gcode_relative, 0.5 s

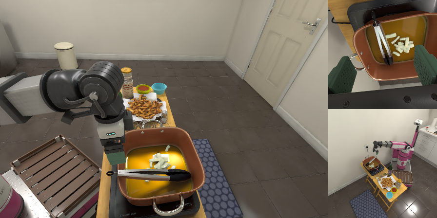R 288 -571 285, 6 -6 -100, 68 73 0, 94. Camera 90 -829 654, 67 42 -61, 58 -81 8

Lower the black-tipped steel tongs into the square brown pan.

G91 G1 X-3.1 Y3.0 Z5.9 A-0.4 B-0.5 C0.0 S93.5
